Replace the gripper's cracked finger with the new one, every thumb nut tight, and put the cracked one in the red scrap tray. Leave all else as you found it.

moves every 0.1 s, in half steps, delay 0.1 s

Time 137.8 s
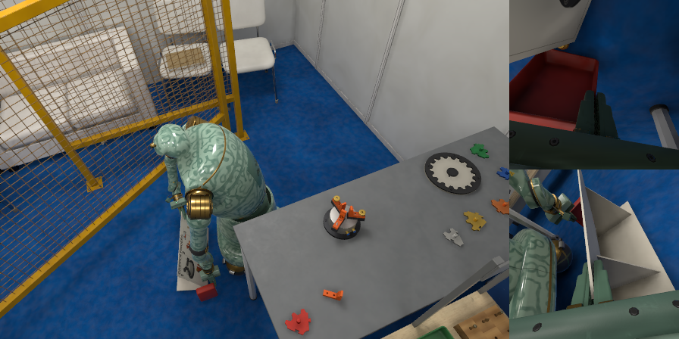C552 R369961512529553421409542495003e365861570 L415999416513591461595500532003e414878426

R503494492
R503494492
R503494492
R502492494
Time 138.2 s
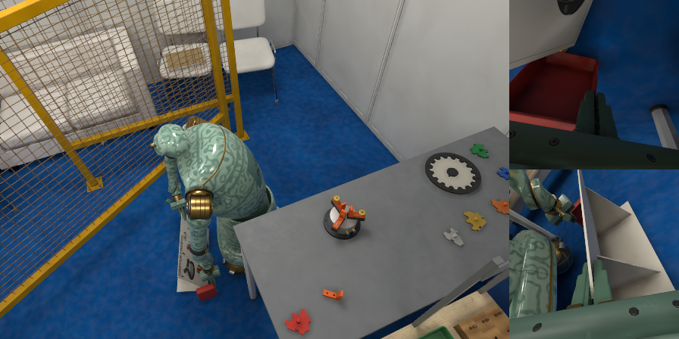C552 R369960511529553421409542495003e365861569 L415999416513591461595500532003e414878426

R502490494
R502488494
R504486495
R504486495
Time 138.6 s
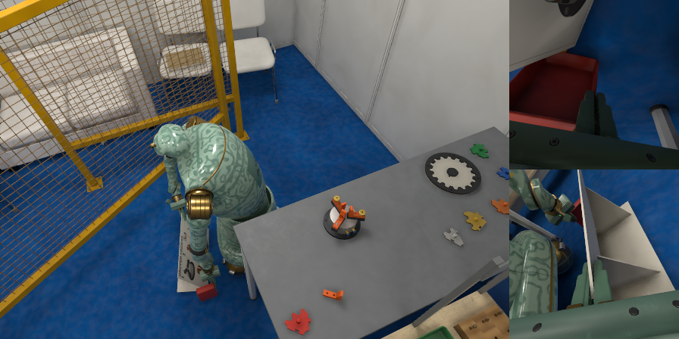C552 R369959510529554421409542495003e363860570 L415999416513591461595500532003e414878426

R503484492491500499500
R503484492
R503486492
R504490491
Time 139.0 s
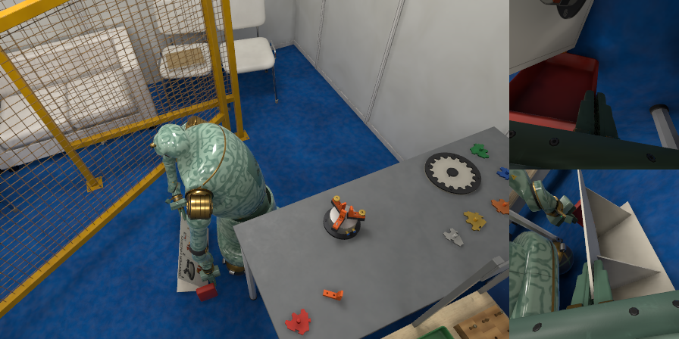C552 R369958509529554421409542495003e362858571 L415999416513591461595500532003e414878426

R505494489 L502500501
R506498492491500499500
R506500492490500497500
R506502492
